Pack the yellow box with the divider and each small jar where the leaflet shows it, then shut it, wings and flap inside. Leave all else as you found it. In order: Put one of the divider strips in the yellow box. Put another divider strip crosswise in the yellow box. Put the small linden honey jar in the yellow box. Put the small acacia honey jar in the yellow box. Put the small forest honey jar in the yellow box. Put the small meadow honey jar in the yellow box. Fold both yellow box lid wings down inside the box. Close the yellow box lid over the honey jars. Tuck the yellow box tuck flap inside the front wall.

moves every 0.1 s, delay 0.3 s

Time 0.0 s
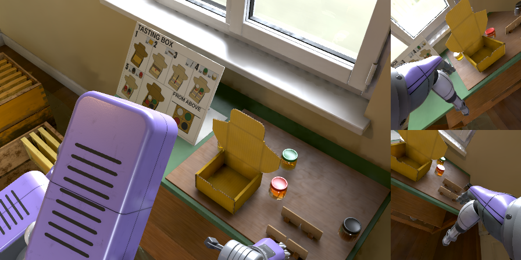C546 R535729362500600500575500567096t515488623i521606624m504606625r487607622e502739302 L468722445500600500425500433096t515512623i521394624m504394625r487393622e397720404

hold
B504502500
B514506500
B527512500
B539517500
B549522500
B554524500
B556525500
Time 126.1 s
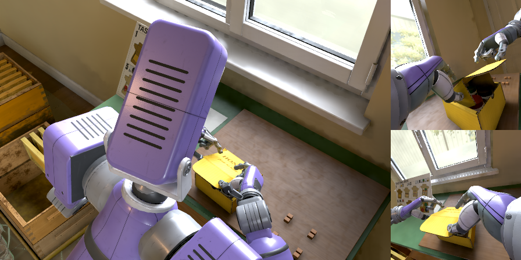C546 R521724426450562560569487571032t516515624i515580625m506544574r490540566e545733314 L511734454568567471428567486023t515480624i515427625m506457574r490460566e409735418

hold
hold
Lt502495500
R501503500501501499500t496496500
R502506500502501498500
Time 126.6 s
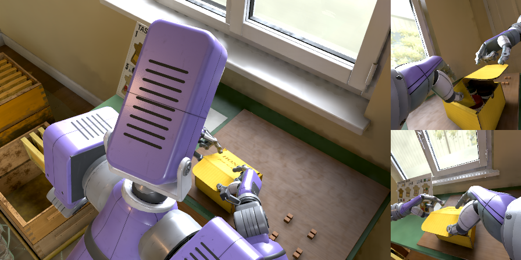C546 R521725425451562561568484572034t516513624i515580625m506544574r490540566e544734312 L511734454568567471428567486023t515480624i515427625m506457574r490460566e409735418

R503508500504500496500
R503509501504500496500
R504510503504500496500t496499500
R504509505504500495500
R505508505505500495500t496501500
R505507504505500496500t496503500
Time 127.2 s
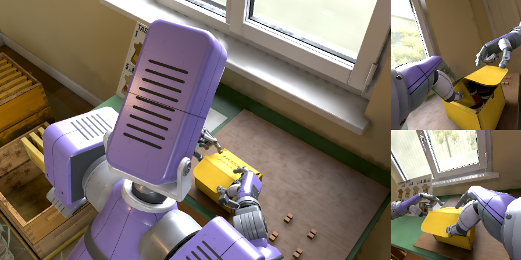C546 R522728426454561564567477570037t516510625i515580625m506544574r490540566e541735309 L511734454568567471428567485023t515480625i515427625m506457574r490460566e409735418

R505507504504500496500 Lt503496499
R505506504504500496500t497505500
R505505505503500497500
R505504505t498505499
R505503505t498505499
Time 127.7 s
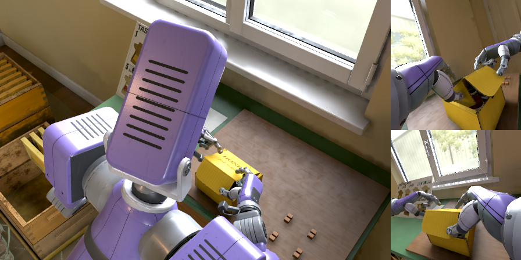C546 R524732428458559569565467569037t514509625i515580625m506544574r490540566e539735307 L511734454568567471428567485022t515479624i515427625m506457574r490460566e409735418

R504503504t498505499 Lt503498500
R503503503 Lt502498500
Rt498504500 Lt502499500
hold
R501500500
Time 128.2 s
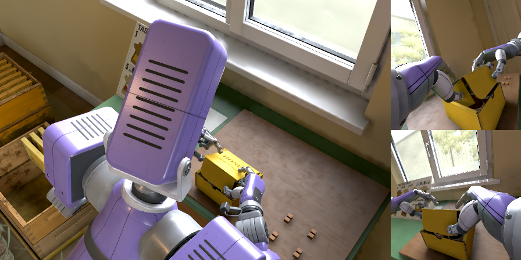C546 R526733430459559570564465568034t514513624i515580625m506544574r490540566e540735308 L511733454568567471428567485021t515478624i515427625m506457574r490460566e409735418

Lt502500501
L499500501
L496500504
Rt499503500 L492499507t502500500
L489496508
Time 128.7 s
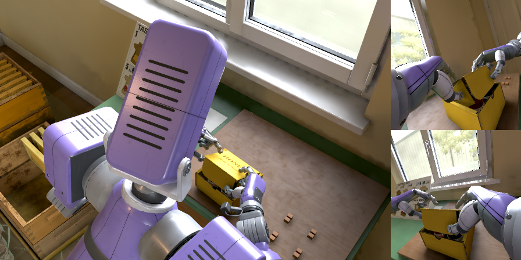C546 R526734430459559570564465568033t514514624i515580625m506544574r490540566e540735308 L510733454568567471428568485022t515479625i515427625m506457574r490460566e409735418

L488494508t500501500
L489493507t498501500
L492495505
Rt499502499
hold
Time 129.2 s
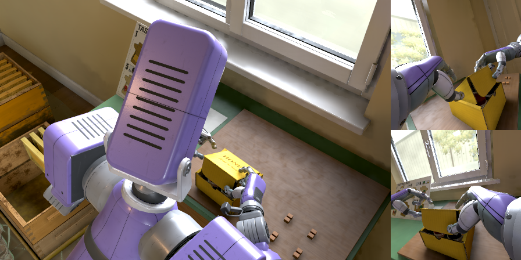C546 R526734430459559570564465568033t515514625i515580625m506544574r490540566e540735308 L505731458568567471428567485022t517479625i515427625m506457574r490460566e406733419

hold
hold
R501501501
R501502501501500499500t499502500
R500503500503500497500
R499505499503500497500
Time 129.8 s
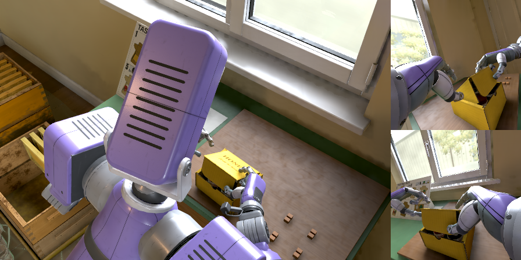C546 R526734431459559570564465568034t515513624i515580625m506544574r490540566e540735308 L504730458568567471428567485022t515479625i515427625m506457574r490460566e406733419

R499506498503500497500
R499506499504501496500t498502501
R499506499504501496500
R499505499503500497500t497502501
R499504500502500498500
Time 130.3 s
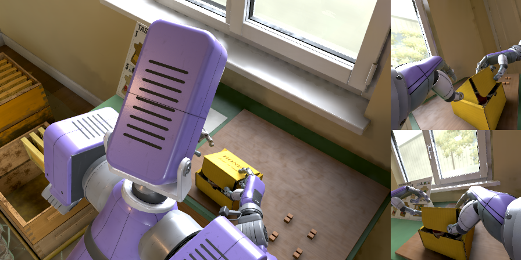C546 R526735430462557572563458566033t516514624i515580625m506544574r490540566e536736306 L504730458568567471428567485022t515479625i515427625m506457574r490460566e406733419

R500502500
Rt498501499
hold
Ri499499500
R501501500499500501500
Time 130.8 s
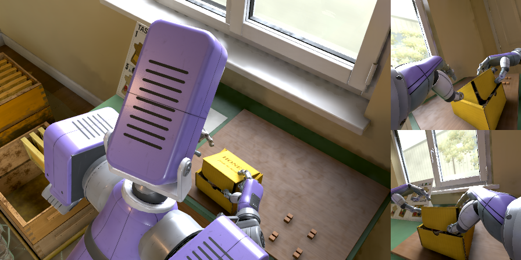C546 R526737430464556575561454564033t515514625i515581625m506544574r490540566e534737305 L504730458568567471428567485022t515479625i515427625m506457574r490460566e406733419

R502502500498500502500t498501500
R502502501497500503500i500498500
R502503501496500503500
R501503501496500503500
R501504500496500503500
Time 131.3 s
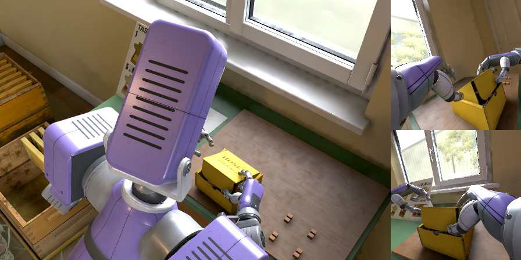C546 R526737430463556574563457565035t515513624i515581626m506544574r490540566e535737305 L504730458568567471428567485022t515479625i515427625m506457574r490460566e406733419

Rt499502500
Rt501508499i500492499m500500499r500500498
Rt501515498i500485498m500500497r500500497
R500503501499500501500t502521497i501478497
Rt501516498i500482498m500500497r500500497
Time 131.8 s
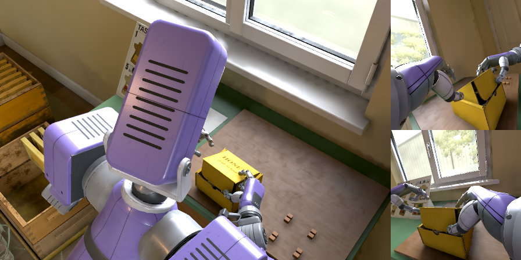C546 R526737430461558572564461566035t515513625i516582625m506544574r490540566e536736306 L504730458568567471428567485022t515479625i515427625m506457574r490460566e406733419

Rt500504500i500488499m500500497r500500497
R499504499t499496500i499493499m500500497
Ri500499500m500500501r500500501
Rt499496500i500499500m500500501r500500501
Ri500499500
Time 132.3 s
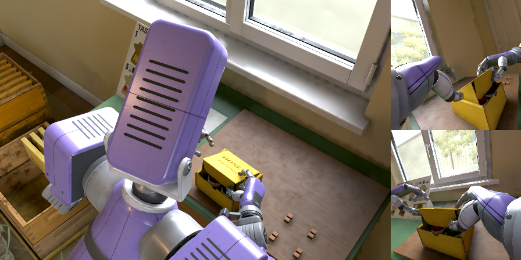C546 R526737430461558572564461566024t516523624i516578625m506544569r490541561e536736306 L504731458568567471428567485022t515479625i515427625m506457574r490460566e406733419

hold
Rt499502500
Rt499504500
Rt499506500
hold
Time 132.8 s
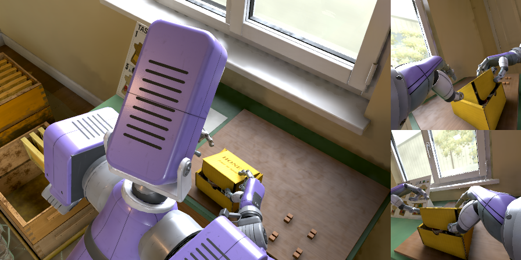C546 R526737430461558572564461566030t516518624i517581625m506544570r490540562e536736306 L504730458568567471428567485022t515479625i515427625m506457574r490460566e406733419

hold
hold
hold
R500501501496500503500e508496503
R500501501494500505500
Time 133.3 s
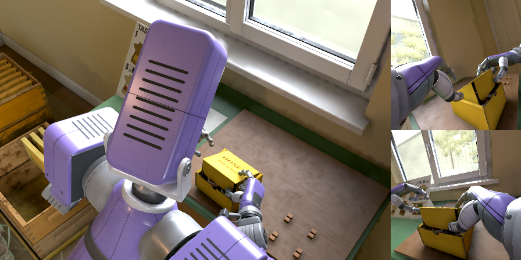C546 R526737430461558571564461566028t515520624i517581625m506544570r490540562e536736306 L504730458568567471428567485022t515479625i515427625m506457574r490460566e406733419

R500500500493500506500
R499501500493500506500
R499502500494500505500
R499503500495500505500
Rt500501499
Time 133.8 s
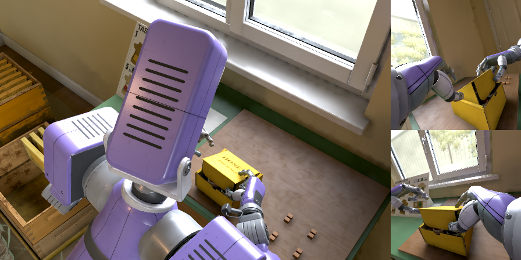C546 R526737430456560567567471569028t514520624i517582625m506544570r490540562e540735308 L504730458568567471428567485022t515479625i515427625m506457574r490460566e406733419

R499505500497499502500t501501498
hold
R499505500498500501500t501504498
Rt501506499
Rt501508500
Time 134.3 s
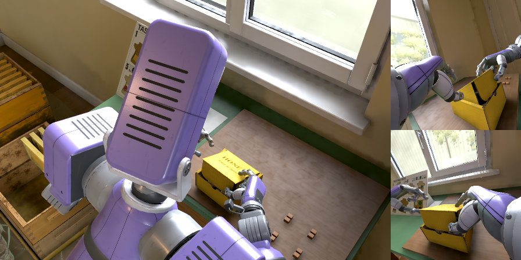C546 R526736429454561564567477570030t515518623i518584625m506544570r490540562e542734309 L504730458568567471428567485022t515479625i515427625m506457574r490460566e406733419

hold
hold
hold
hold
L500496500498500503500t500496500i500502501
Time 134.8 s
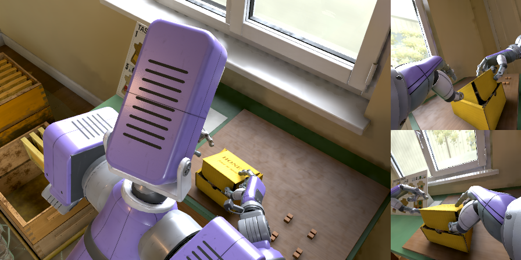C546 R526737429454561565568477570028t515521623i518584625m506544570r490540562e541734309 L504730458568567471428567485022t515479625i515427625m506457574r490460566e406733419

L500491500497499505500t500494500i500504501
L500488500496498507500i500504500
L500488500495498508500t500495500i500507500
L500489500495498509500t500495500i500507500
L500489500495498509500t500495500
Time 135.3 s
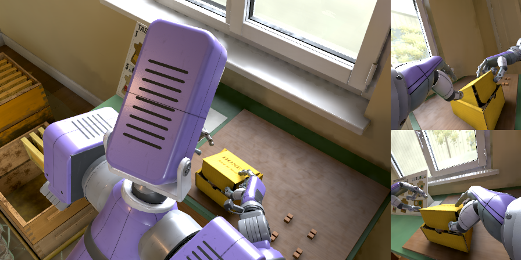C546 R526737429454561565567477570027t515522624i518584625m506544570r490540562e542734309 L504727458564570470424562482016t515474625i515430626m506457574r490460566e403730423

L501490499495497509500t499495500i500507500
L501493499494497509500t500495500i501507500e498490515
L502495499495498510500t500495500i501507500
L503497499496498511500t500495500i501507500
L505498496497498512500t500495500i501507500
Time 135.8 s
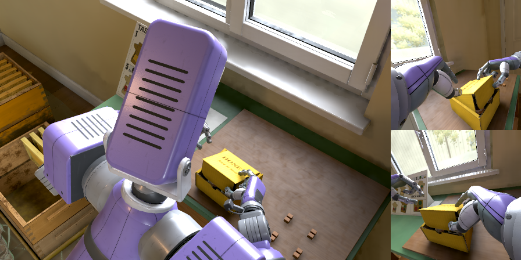C546 R526737429454561565567477570027t515522624i518584625m506544570r490540562e542734309 L504722457554577465416547473004t515468625i515439626m507457574r490460566e400724431

L507499493497498511500t500495500i501506499
L509498492497498511500t500494500
L510499491497498511500t500498499i500503499
L511499491497498511500t500491497i501510497m500500499r500500499
L511501490497498510500t501485494i502517494m500500497r500500497
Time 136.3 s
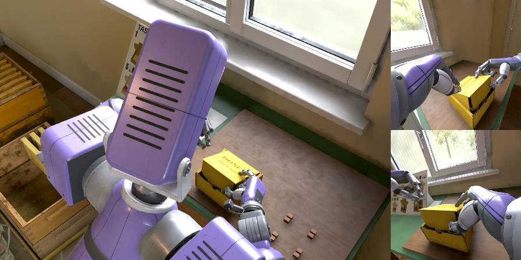C546 R526737429454561565568477570027t515522624i518584625m506544570r490540562e542734309 L506722454538584462409526468000t515461625i517448626m506457574r490460566e401717442

L511504490498499510500t502480492i504521491
L512508490498499509500t503480492i504520491m500500497r500500497
L514511491497499508500t502483494i503515494m500500497r500500497
L513513492497500507500m500500497
L508509495499500504500t502484494i502514494m500500497r500500497
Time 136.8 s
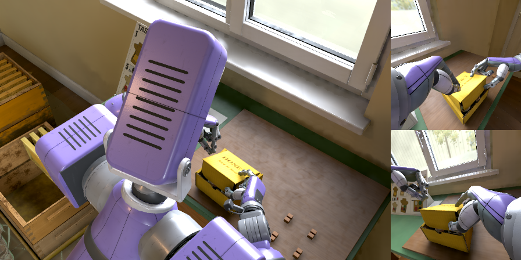C546 R526737429454561565568477570027t516522624i518584625m506544570r490540562e542734309 L511723449523588459407507464000t514460624i517451625m507457571r490459563e410714451

L503503498t502493498i501505498r500499498
L501500500500500500500t501497499i498500500m500499501r500499501
Lt502497500i494497501m500500503r500500504
Lt504478492i501520491m500500502r500500502
Lm500500498r500499498
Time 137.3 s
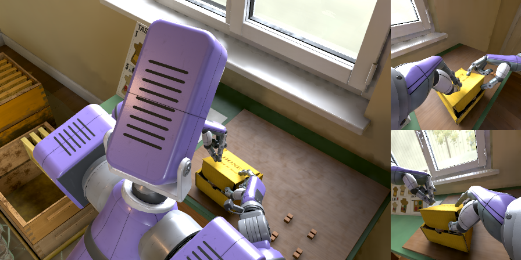C546 R526737429454561565568477570027t516522624i518584625m506544570r490540562e542734309 L515727446517588456407500463000t513459624i519450625m507457567r490459559e415715452

Lt505484494i503515494r500500497
Lt505500501i499498501m500500499r500500499
L500501501m500500503r500501503
Lt505499500m500500505r500501505
Lm500500505
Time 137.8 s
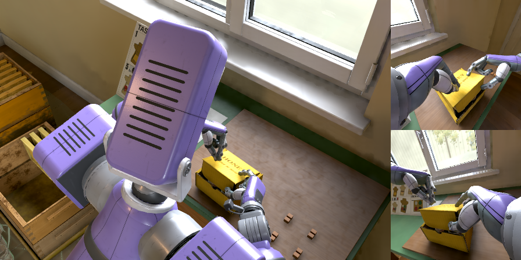C546 R526737429454561565568477570027t516522624i518584625m506544570r490540562e542734309 L515727446517588456407500464000t510458624i517451625m507456567r490459559e415715452

Lt504497499r500500503
Lt504493498i501504499
Lt504491498i501505499
Lt504489497i501508497m500500499r500500499
L500501499t505485495i502512495m500500497r500500497
L499503497t505481493i503517493
L499505496i503517493m500500497r500500497
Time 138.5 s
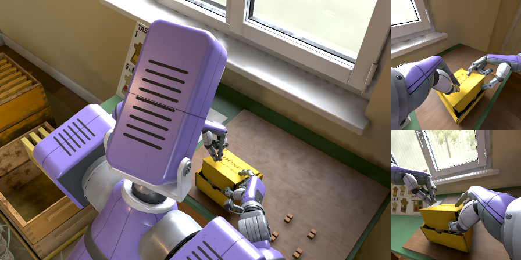C546 R526737429454561565567477570027t516522624i518584625m506544570r490540562e542734309 L515727446517588456407500464000t511458625i517450625m507457573r490459565e415715452

L499505497m500500497r500500497
L499505498t506500500i500498500r500499498
L499504499t506500500m500500501r500500501
L499504499m500500504r500500503
L498504498m500500505r500501504
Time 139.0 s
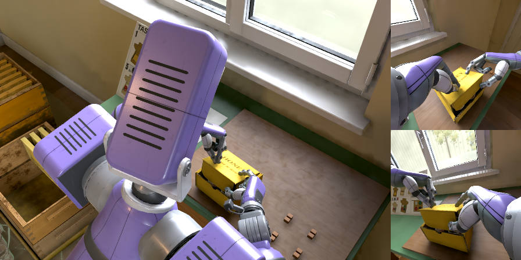C546 R526737429454561565567477570027t516522624i518584625m506544570r490540562e542734309 L514729445518588457407501463000t509457624i517452625m507456568r490459560e414716451

Lr500501504
L499504498t505499501m500500502
Lt505498500i500502499
Li500501500
Lt505500501i499500500
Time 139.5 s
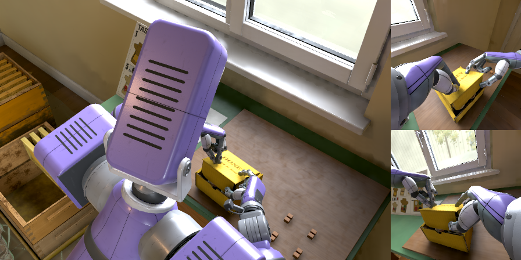C546 R526737429454561565567477570027t516522624i518584625m506544570r490540562e542734309 L514729445518588457407501463000t510457624i517449625m507457573r490460565e413716451

Lt505497500i500503499
Lt506483494i503519492m500500497r500500497
Lt506486495i503516494
Lt506490497i502511496m500500497r500500497
Lt506496499i500505498m500500497r500499497
Lt505500500i498501499m500500499r500499499
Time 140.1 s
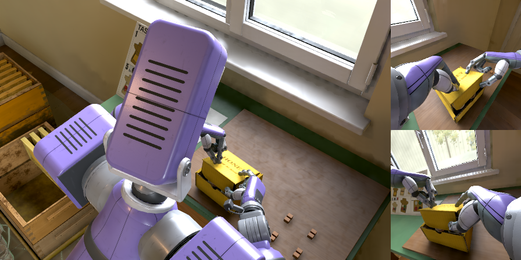C546 R526737429454561565568477570027t516522624i518584625m506544570r490540562e542734309 L514729445518588457407501464000t510455624i518450625m507457572r490460564e413716451

Lt506488496i501514494
Lt507482493i503521491m500499498r500499499
Lt507481492m500500497r500500497
L500504499t507483493i503519492r500500497
Lt507495499i501507498m500500497r500499497
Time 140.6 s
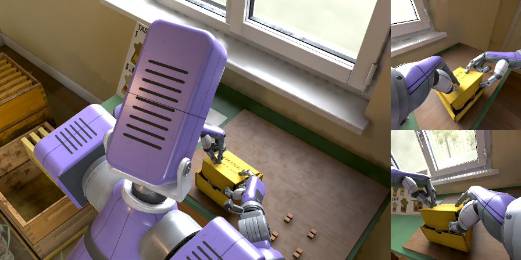C546 R526737429454561565568477570027t516522624i518584625m506544570r490540562e542734309 L514729445518588457407501464000t510455623i517449625m507457569r490459562e413716451

L499505499t506503502i499498501m500500501r500500501
L499506499m500500504r500501504
L499507498t507488496i502516494m500500504r500501504
L499507498t507487495i503520492m500499500r499500500
Lt507488495i503518493m500500497r500499498
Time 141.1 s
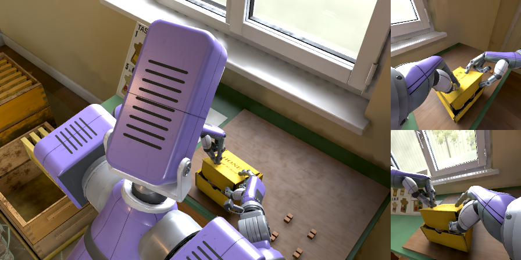C546 R526737429454561565568477570027t516522624i518584625m506544570r490540562e542734309 L514729445518588457407501463000t509454623i517447626m507456566r490459559e413716450

Lt507492497i502513495m500500497
Lt506495498i500510496r500499499
L500506498t506493498i500512495
Lt506488496i501517493m500500499r500500499
Lt507486495i502519492m500500498r500500498
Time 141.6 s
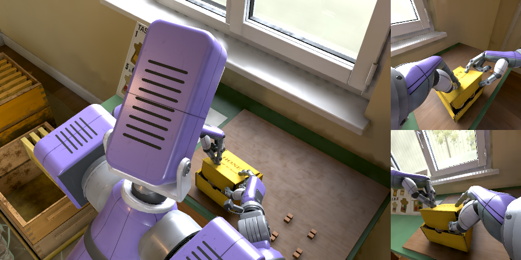C546 R526737429454561565568477570027t516522624i518584625m506544570r490540562e542734309 L513730445518588457407501463000t510452622i518449626m507456566r490458559e413716450

Lt507489496i501516493
Lt506506502i498497501m500500501r500500501
Lm500501505r500501504
Lm500501506r500501506
Lt507493499i501511496
Lt508486495i503520491m500500499r500500499
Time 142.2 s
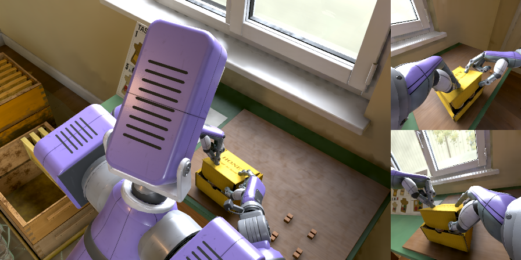C546 R526737429454561565568477570027t516522624i518584625m506544570r490540562e542734309 L513729444518588457407501463000t509452622i518452625m506456566r490458558e413716450

Lt507491497i502514494m500500497
Lt506506502i499497501m500500498r500500498
Lt506505502i499497501m500500501r500500502
L500506500t508486495i503516493m500500499r500499500
Li503519491m500500497r500499498
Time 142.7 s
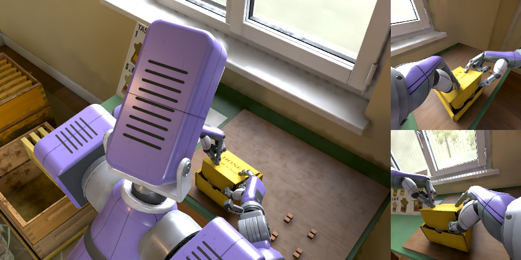C546 R526737429454561565568477570027t516522624i518584625m506544570r490540562e542734309 L513730444518588457407501464000t508451622i518453624m506456569r490459561e413716450

Lt507502502i500501500m500500497
Lt507506503i499496501m500501501r500501501
Lt507505503i499498501m500501504r500501504
Lt508488495i502516492m500500501r500501501
Lt508487495i503518492m500500497r500499498
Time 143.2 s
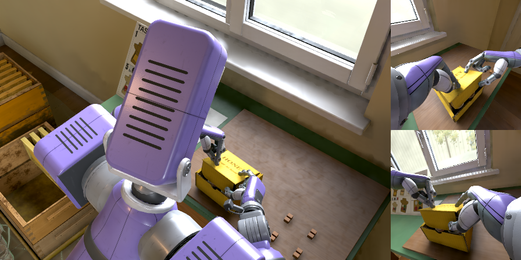C546 R526737429454561565568477570027t516522624i518584625m506544570r490540562e542734309 L513730444518588457407501464000t509451622i518452625m506456568r490458560e413716450

Lt507502501i500501499m500500497r500500497
Lt508489495i502514493m500500497r500499497
Lt508490496i502513494m500500497r500499498
Lt508487495i502516493r500499498
Re507496501 Li503515493m500500497r500499498
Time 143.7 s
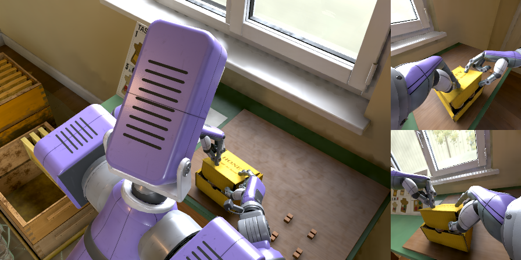C546 R526737429454561565568477570027t516522624i518584625m506544570r490540562e542734309 L513730444518588457407501464000t509450621i518453624m506456568r490459560e413716450

Re520488501 Lt507503502i499500500
Re529481502 Lt506507504i498494502m500501502r500501502
Re531478504 Lt507507503m500502505r500502505
Re531477506 Lm500501507r500502507
Re529477507 Lt507504502i500501500m500501506
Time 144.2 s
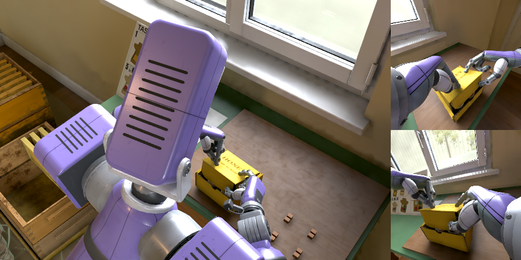C546 R526737429454561565568477570027t516522624i518584625m506544570r490540562e548730309 L513730444518588457407501464000t508450621i517453624m506455565r490457557e413716450

Re527476508 Lt508499501i501505498m500500503
Re525475510 Lt508498500i501506497m500500499r500500499
Re524475511 Lt509487495i503516492m500500497r500500497
Re522475512 Lm500500497
R499503500501501498500e511487507 L500504500m500500497r500500497
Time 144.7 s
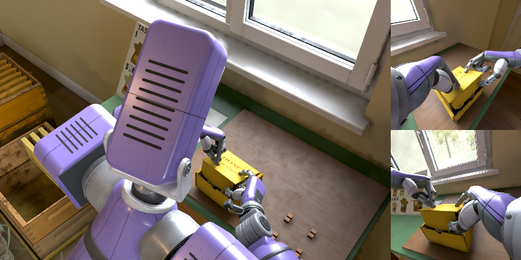C546 R526737429454561565568477570027t516522624i518584625m506544570r490540562e562718313 L513730444518588457407501464000t508450621i518453624m506456571r490460564e413716450

R499501499503502495500 L501503501m500500497r500500497
R498499498505503493500 Lm500500497
R498498498507503492500t499498500 L500501500m500500497r500499497
R498498498508503491500t499496500 L500500500m500500497
R498498498508504490500t499495500 L501499501m500500497r500499498
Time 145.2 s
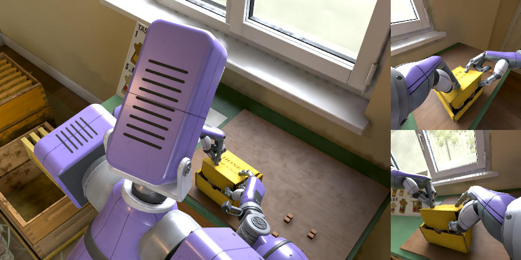C546 R526737429459561568568471568026t516523623i517583625m506544570r490540562e566714315 L514730444518588456407501464000t508449621i518456623m506455568r490459559e413716450

R498499498507507491500t498496500 Lm500500497r500499499
R498500498506510493500t498499500 L500500500t509487495r500499499
R497500498504513495500t498504500 Lm500500498r500499499
R497499497503515495500t499508500e480519506 Lm500501498
R498499497503515495500
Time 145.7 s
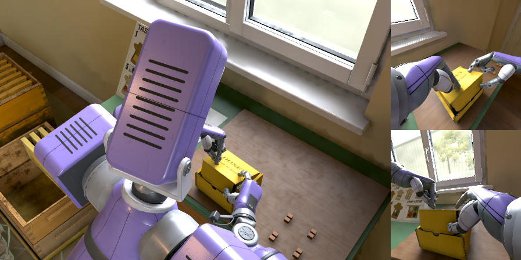C546 R525736428475557578567452556029t516517624i516579625m506544570r490540562e558722312 L514730445517588456407500464000t508450621i518456623m506454565r490458556e413716450

R499499497503516495500t500508500
R499500497503516497500t500508500
R499500498502517498500
R500501498500516502500t500504500e476516513
R501501498499515507500t499500500
